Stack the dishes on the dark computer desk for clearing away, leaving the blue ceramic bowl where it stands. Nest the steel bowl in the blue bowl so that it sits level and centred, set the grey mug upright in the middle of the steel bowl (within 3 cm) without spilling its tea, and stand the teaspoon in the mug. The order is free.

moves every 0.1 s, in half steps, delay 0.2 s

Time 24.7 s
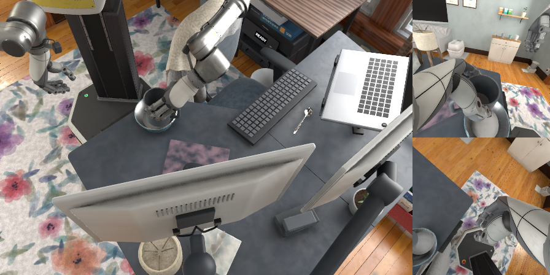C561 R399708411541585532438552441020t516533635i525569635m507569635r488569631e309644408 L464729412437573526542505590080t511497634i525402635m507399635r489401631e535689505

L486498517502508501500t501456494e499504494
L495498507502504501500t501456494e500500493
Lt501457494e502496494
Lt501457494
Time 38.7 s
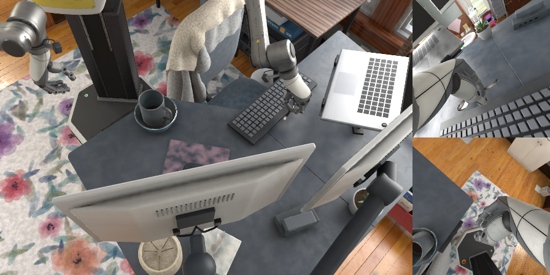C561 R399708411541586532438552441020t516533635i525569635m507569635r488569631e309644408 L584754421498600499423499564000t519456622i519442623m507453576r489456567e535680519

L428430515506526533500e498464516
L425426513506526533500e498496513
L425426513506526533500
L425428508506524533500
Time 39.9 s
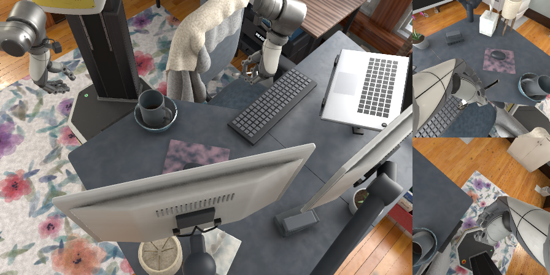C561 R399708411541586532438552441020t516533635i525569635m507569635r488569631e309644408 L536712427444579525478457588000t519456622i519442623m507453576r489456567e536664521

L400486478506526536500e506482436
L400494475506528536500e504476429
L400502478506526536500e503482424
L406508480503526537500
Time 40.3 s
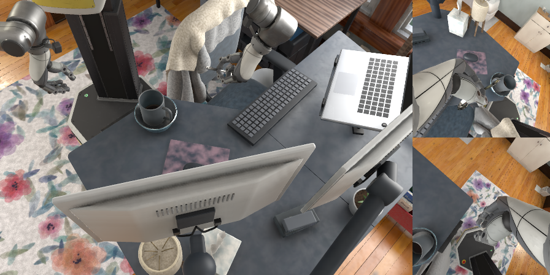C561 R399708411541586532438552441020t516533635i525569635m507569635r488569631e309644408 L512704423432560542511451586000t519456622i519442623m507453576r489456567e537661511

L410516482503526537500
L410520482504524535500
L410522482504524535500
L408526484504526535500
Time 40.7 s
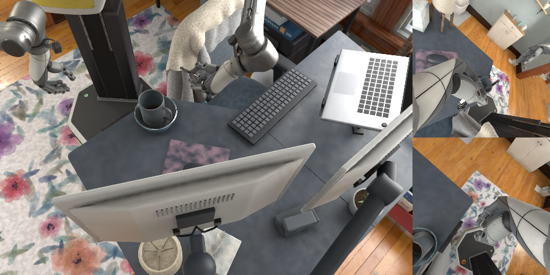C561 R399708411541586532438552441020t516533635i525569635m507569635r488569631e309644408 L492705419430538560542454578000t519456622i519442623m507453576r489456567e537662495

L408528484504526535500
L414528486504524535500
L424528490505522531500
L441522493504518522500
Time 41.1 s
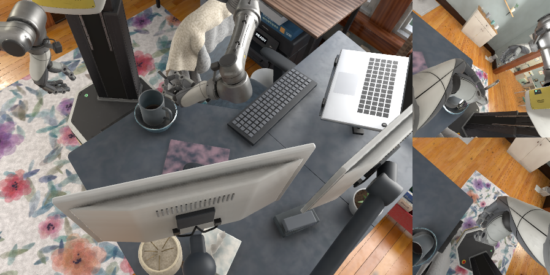C561 R399708411541586532438552441020t516533635i525569635m507569635r488569631e309644408 L473710416436517575567465566000t519456622i519442623m507453576r489456567e534687481

L461514497501512516500
L480508501
hold
hold
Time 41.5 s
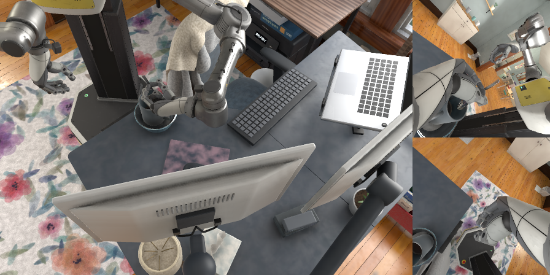C561 R399708410541586532438552441020t516533635i525569635m507569635r488569631e309644408 L461714414445504583580476555000t519456622i519442623m507453576r489456567e526702471

hold
L498514499
L498532496
L498546496501498498500
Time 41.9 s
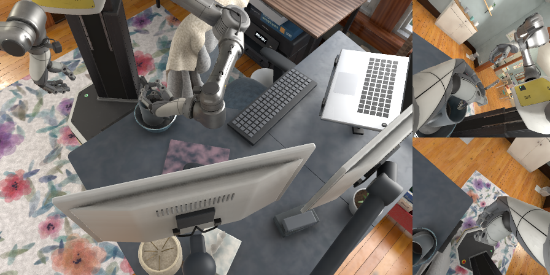C561 R399708411541586532438552441020t516533635i525569635m507569635r488569631e309644408 L460714414445503584581477554000t519456622i519442623m507453576r489456567e526703471

L498556496
L497560500
L498560503
L498552503
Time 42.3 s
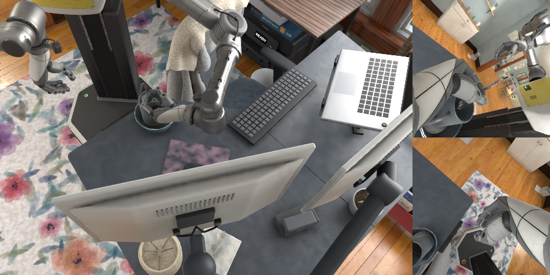C561 R399708411541586532438552441020t516533635i525569635m507569635r488569631e309644408 L460723413444503583580477555000t519456622i519442623m507453576r489456567e523707470

L499540502
L499530502
L498524503
L498514503
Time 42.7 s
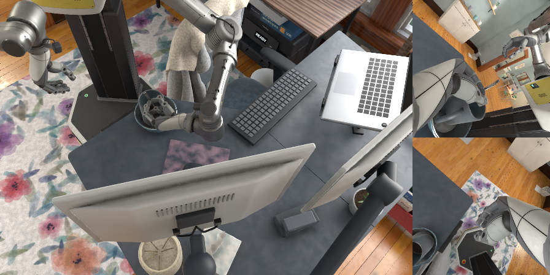C561 R399708411541586532438552441020t516533635i525569635m507569635r488569631e309644408 L460735413444503583580477555000t519456622i519442623m507453576r489456567e520713469

hold
hold
hold
Lt500497499i500503499r500500501
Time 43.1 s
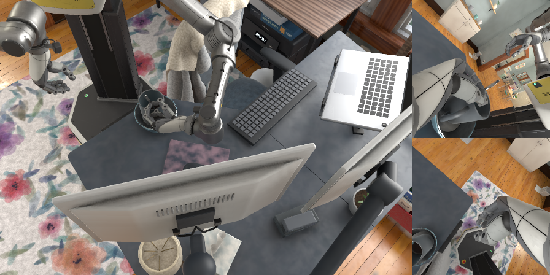C561 R399708411541586532438552441020t516533635i525569635m507569635r488569631e309644408 L460738413444503583580477555000t519456622i519442623m507453576r489456567e519714469

Lt499504500i500496500m500500502r500500502
Lt498511500i499489500r500500503
Lt498513500i499488500m500500502r500500503
Lm500500502
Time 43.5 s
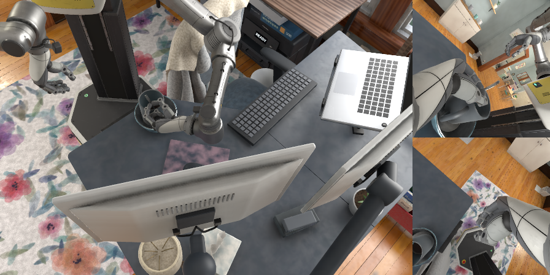C561 R399708411541586532438552441020t516533635i525569635m507569635r488569631e309644408 L460738413444503583580477555000t519456622i519442623m507453576r489456568e519714469

Li499496500m500500502
hold
hold
hold
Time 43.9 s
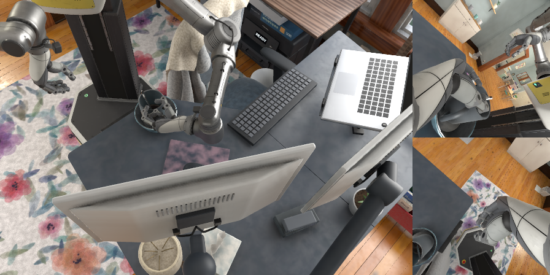C561 R399708411541586532438552441020t516533635i525569635m507569635r488569631e309644408 L460738413444503583580477555011t517469622i518430623m507453579r489456571e519714469

hold
L501492498
L506474492
L513454482e509472477
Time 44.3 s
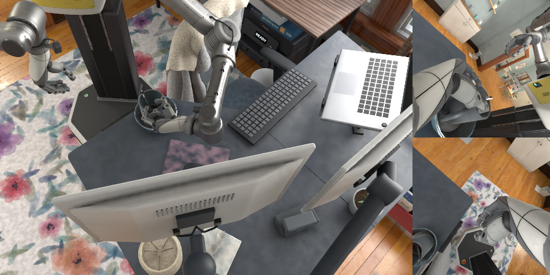C561 R399708411541586532438552441020t516533635i525569635m507569635r488569631e309644408 L460738413444503583580477555012t516469622i518429623m507453580r489456571e519714469

L519436470
L527430458
L535434451
L531448456
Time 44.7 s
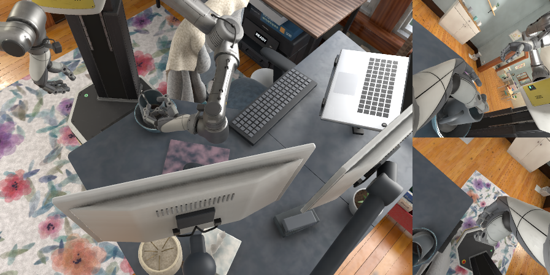C561 R399708411541586532438552441020t516533635i525569635m507569635r488569631e309644408 L463726407444503583580477555012t516469622i518429623m507453580r489456571e521709466

L520466468
L510480483
L503492495
hold
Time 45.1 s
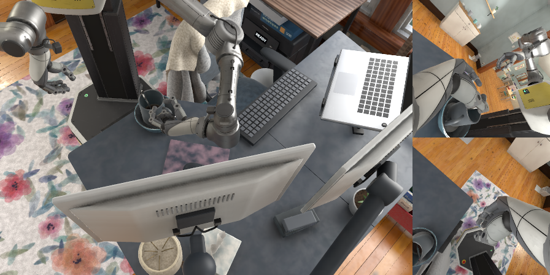C561 R399708410541586532438552441020t516533635i525569635m507569635r488569631e309644408 L470717398444503583580476555012t516469622i518429623m507453580r489456571e519704457

L498500503
hold
hold
hold
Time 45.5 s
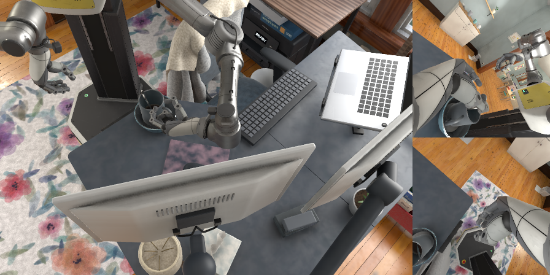C561 R399708411541586532438552441020t516533635i525569635m507569635r488569631e309644408 L470716397444503583580477555012t516469622i518429623m507453580r489456571e519703456

hold
hold
L496502502
hold
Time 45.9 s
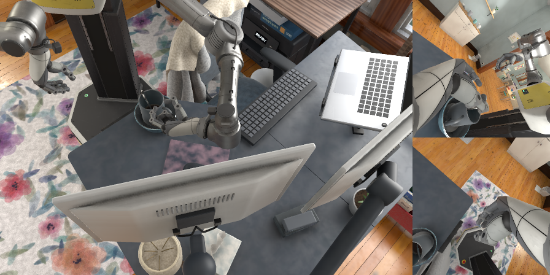C561 R399708411541586532438552441020t516533635i525569635m507569635r488569631e309644408 L470716397444503583580477555012t516469622i518429623m507453580r489456571e519703456

L498500503
hold
hold
hold
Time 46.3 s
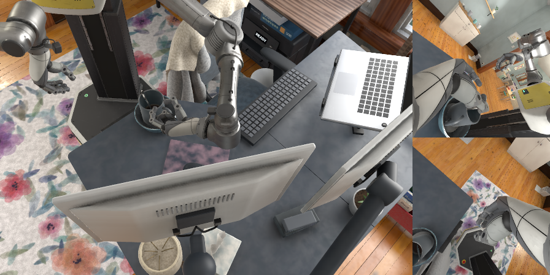C561 R399708411541586532438552441020t516533635i525569635m507569635r488569631e309644408 L470716397444503583580477555012t516469622i518429623m507453580r489456571e519703456

hold
hold
hold
hold
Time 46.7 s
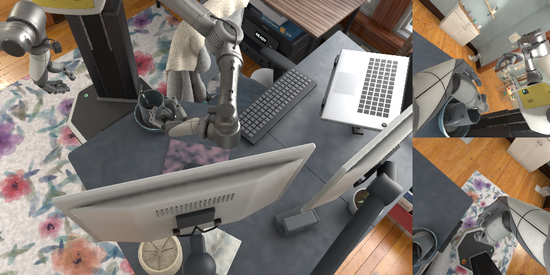C561 R399708411541586532438552441020t516533635i525569635m507569635r488569631e309644408 L470716397444503583580477555012t516469622i518429623m507453580r489456571e519703456

hold
hold
hold
hold
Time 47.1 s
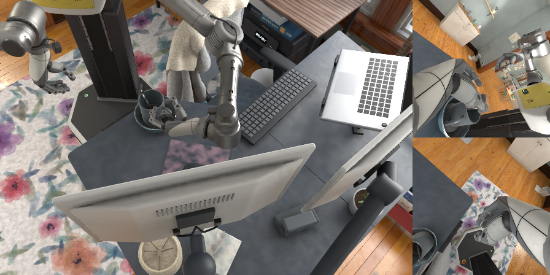C561 R399708411541586532438552441020t516533635i525569635m507569635r488569631e309644408 L470716397444503583580477555012t516469622i518429623m507453580r489456571e519703456

done
